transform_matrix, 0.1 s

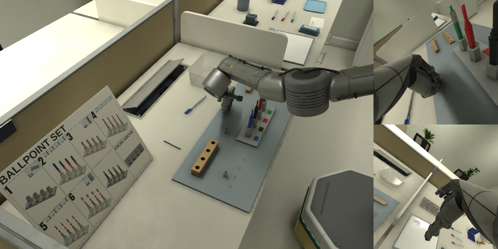R 604 -319 417, 0 0 -100, 100 0 0, 104, tips 9 -10 133, 25 112 135, 7 113 135, -11 113 131. L 697 189 31, 0 -5 -100, -9 99 -5, 4, tips 17 -40 134, 26 -59 136, 7 -61 136, -11 -43 68. Base. Camera 394 1125 865, 33 -65 -69, -89 -46 1
right matrix: -0.001 1.000 -0.003 0.604 1.000 0.001 0.001 -0.319 0.001 -0.003 -1.000 0.417; gripper: 0.104; thumb: 0.009 -0.010 0.133; index: 0.025 0.112 0.135; middle: 0.007 0.113 0.135; ring: -0.011 0.113 0.131
left matrix: -0.996 -0.091 0.001 0.697 -0.091 0.995 -0.051 0.189 0.004 -0.051 -0.999 0.031; gripper: 0.004; thumb: 0.017 -0.040 0.134; index: 0.026 -0.059 0.136; middle: 0.007 -0.061 0.136; ring: -0.011 -0.043 0.068
base: 0.000 0.000 0.000

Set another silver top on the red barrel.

right matrix: -0.001 1.000 -0.002 0.604 1.000 0.001 0.000 -0.319 0.000 -0.002 -1.000 0.417
left matrix: -0.996 -0.091 0.002 0.697 -0.091 0.994 -0.051 0.189 0.002 -0.051 -0.999 0.031; gripper: 0.000; thumb: 0.017 -0.047 0.132; index: 0.025 -0.055 0.134; middle: 0.007 -0.056 0.133; ring: -0.011 -0.043 0.065
